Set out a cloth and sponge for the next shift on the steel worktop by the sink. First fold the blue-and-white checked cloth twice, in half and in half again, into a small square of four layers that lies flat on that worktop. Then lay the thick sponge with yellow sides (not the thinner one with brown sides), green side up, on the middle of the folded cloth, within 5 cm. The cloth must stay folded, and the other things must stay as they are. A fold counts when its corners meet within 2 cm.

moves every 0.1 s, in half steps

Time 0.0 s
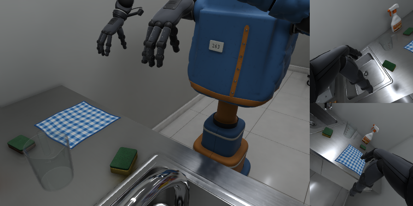C530 R457574497500600500436500423096t517487622i529606624m506607625r482607621e502479570 L506545391500600500564500577096t517513622i529394623m506393625r482393621e593519382

R504496501 L504498501
R502496500
R496494501500500502500
R484492500497502505500e492516510
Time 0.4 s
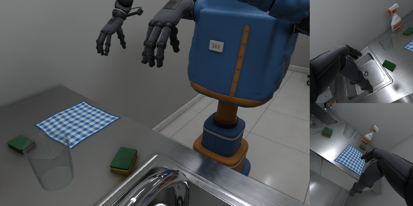C530 R456573497499600500436499423096t517487622i529606624m506607625r482607621e502478570 L506545391500600500564500577096t517513622i529394623m506393625r482393621e593519382

R471488500496502507500e487526520
R459482501496502509500e485532523
R449476501495504511500e482538525
R438474503495506513500e479546528
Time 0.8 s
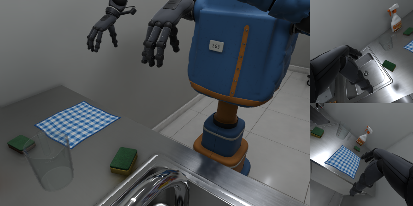C530 R445570497492600496434492425096t517487622i529606624m506607625r482607621e499485576 L506545391500600500564500577096t517513622i529394623m506393625r482393621e593519382

R429472505495506515500e477554530
R423472508494506517500e474562527
R418472511493508515500e470570524
R415474512493510513500e467578519
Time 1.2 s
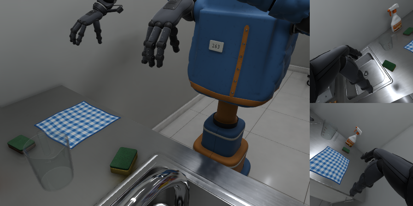C530 R426564499481598492431481430096t517487622i529606623m506607625r482607621e494498582 L506545391500600500564500577096t517513622i529394623m506393625r482393621e593519382

R415476512495512513500e463584512
R416480508495512511500e459586501
R417486504496512507500e455588490
R422492501497510503500e455586480
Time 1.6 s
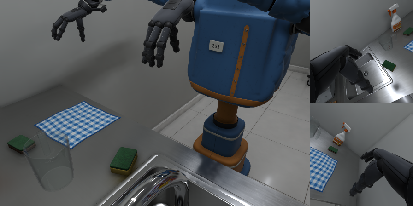C530 R406561500474596491427474437096t517487622i529606623m506607625r482607621e485517583 L506545391500600500564500577096t517513622i529394623m506393625r482393621e593519382

R429496495498508502500e452580465
R438502484498506498500
R446504474501504496500
R456506466501502494500e453560432
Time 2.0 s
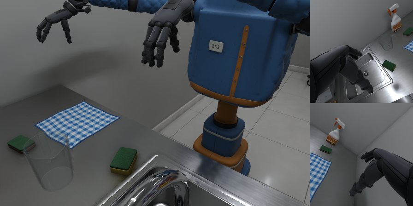C530 R392563496478597491424477440096t517487622i529606623m506607625r482607621e475534573 L506545391500600500564500577096t517513622i529394623m506393625r482393621e593519382

R465504455502498492500e457544425
R475500445504496491500
R487500440504492491500
R496496436504490491500
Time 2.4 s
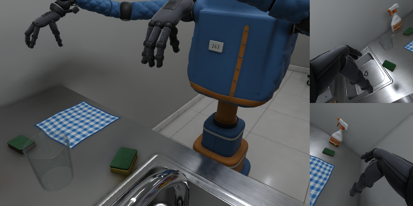C530 R386564484486599492425485436096t517487622i529606623m506607625r482607621e467542556 L506545391500600500564500577096t517513622i529394623m506393625r482393621e593519382

R504492435506490489500
R510488435506488489500
R514484437506486491500
R517482442506486493500
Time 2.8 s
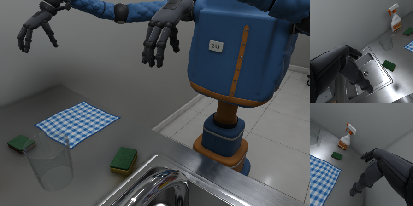C530 R388562470495600496431494428096t517487622i529606623m506607625r482607621e462542538 L506545391500600500564500577096t517513622i529394623m506393625r482393621e593519382

R521482449503488495500
R522484458503490495500
R520484465505490495500
R516484473503492497500
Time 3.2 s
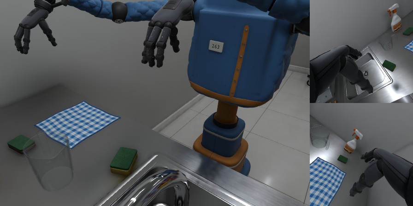C530 R392559460500600499437499422096t517487622i529606623m506607625r482607621e461539527 L506545391500600500564500577096t517513622i529394623m506393625r482393621e593519382

R512488482502496498500
R508494492
hold
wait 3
R506494501
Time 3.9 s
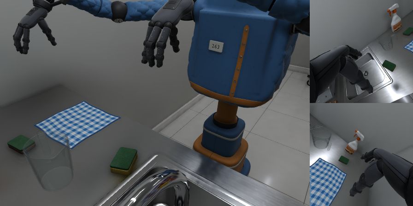C530 R393558459500600500438500422096t517487622i529606623m506607625r482607621e461538524 L506545391500600500564500577096t517513622i529394623m506393625r482393621e593519382

R508492502
R508494502
R508496502
R506496501
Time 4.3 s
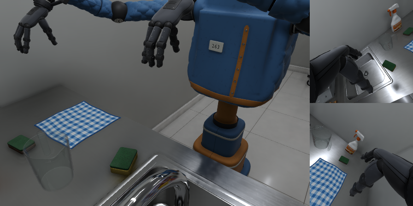C530 R393558459500600500438500422096t517487622i529606623m506607625r482607621e461538525 L506545391500600500564500577096t517513622i529394623m506393625r482393621e593519382

hold
hold
R504500501 L504502499
R504510501e501520488 L504510499e492530500
R504522499e500536484 L504522501e487550501
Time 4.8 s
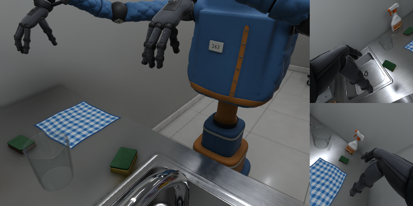C530 R393559459500600500438500422096t517487622i529606623m506607625r482607621e461540525 L506546391500600500564500577096t517513622i529394623m506393625r482393621e592522382

R504534499e497544485 L502532500e486560499
R504538501e498548489 L502538500e486562499
R504540501e498546491 L504544501e490560498
R504534499e497540493 L504536501e492552498
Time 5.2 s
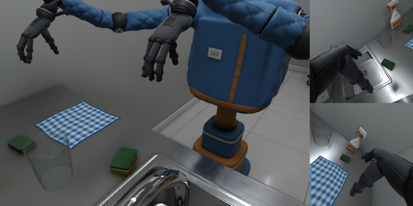C530 R393568459500600500438500422096t517487622i529606623m506607625r482607621e461550523 L506555391500600500564500577096t517513622i529394623m506393625r482393621e590535381

R504536501e497544493 L504536501e490552498
R504536501e496546491 L504538501e490554498
R504538501e496546491 L504540499e490554498
R504534501e496544491 L504536499e490548498
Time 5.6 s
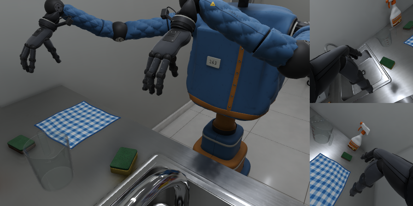C530 R393576459500600500438500422096t517487622i529606623m506607625r482607621e460561523 L506563391500600500564500577096t517513622i529394623m506393625r482393621e589547380

R504536501e496544491 L504536501e490550498
R504532501e495540493 L504532501e488546499
R504532501e495540493 L502534500e490546498
R504534501e495542493 L502534500e490548498
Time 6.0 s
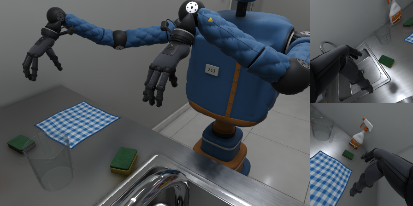C530 R393586458500600500438500422096t517487622i529606623m506607625r482607621e459571523 L506573390500600500564500577096t517513622i529394623m506393625r482393621e587558380

R504534501e495542493 L504534501e488548497
R504530501e493540492 L504532501e488546497
R504534501e494544490 L504536501e489548495
R504536499500498500500e494546490 L504536501e489550495
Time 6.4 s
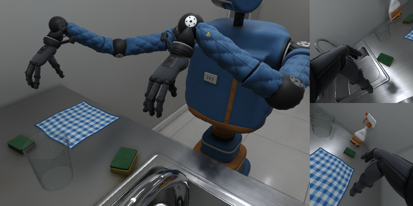C530 R393593459500600500438500422096t517487622i529606623m506607625r482607621e458581523 L506580390500600500564500577096t517513622i529394623m506393625r482393621e585569379

R506538499e493548492 L504540501e486554497
R506534501e493546492 L504538501e486554497
R504534501e493546492 L504534501e486550497
R504536501e493548492 L504536501e486552497
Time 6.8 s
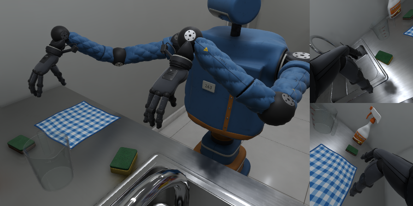C530 R393603458500600500438500421096t517487622i529606623m506607625r482607621e457592523 L506590390500600500564500577096t517513622i529394623m506393625r482393621e582580377

R504536501e493548492 L504536501e487552495
R503530503e493546492 L504532501e490540492
R503522503e492542490 L504524501e492528490
R505512503e494530490 L505514503e493516492
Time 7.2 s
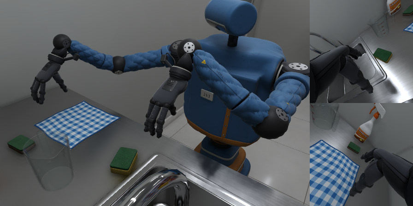C530 R393611459500600500438500421096t517487622i529606623m506607625r482607621e455602522 L506598390500600500564500577096t517513622i529394623m506393625r482393621e580590376

Re498514491
hold
hold
hold
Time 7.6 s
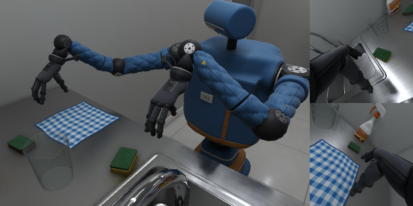C530 R393611459500600500438500421096t517487622i529606623m506607625r482607621e455604522 L506598391500600500564500577096t517513622i529394623m506393625r482393621e580590375

hold
R490510490t500501501i500499501m500498500r500498500 L528500492e525494481
R480518481t500507502i499493501m500493500r501493500 L557498482e554482461
R477520474500500502500t500511502i499489501m500488500r501488500 L580496470e579472450
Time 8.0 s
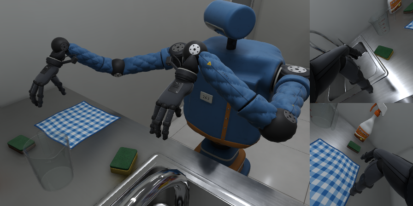C530 R391614457501600500438501421096t517489622i529603624m506605625r482604621e455604519 L512598389500600500564500577096t517513622i529394623m506393625r482393621e586588371

R475522476t500514501i499486501m500488500r501488500 L593498469e599462448
R472524478t500513500i499488500m500488500r501488500 L599498468e611460453
R472524478t500510500i499488500m500488500r501488500 L601496467e617460462
R476522478t500511500i499489500m500488500r501488500 L601498467e622460474
